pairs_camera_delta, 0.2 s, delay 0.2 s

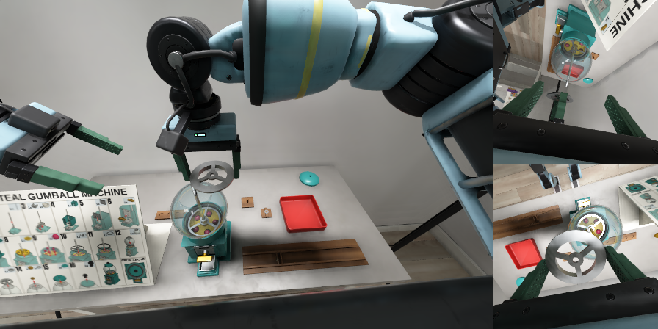R -73 18 343, 1 74 67, -100 5 -4, 91. L -262 2 303, 65 44 62, -25 -65 72, 99. Base. Camera 576, 0 -74 -67

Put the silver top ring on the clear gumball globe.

R: position x=-37 y=+2 z=+2 rotation rx=+0.1 ry=-0.1 rz=+0.1 grip=-10 | L: position x=+0 y=+0 z=+0 | base forward=+0 left=+0 turn_left=+0.0
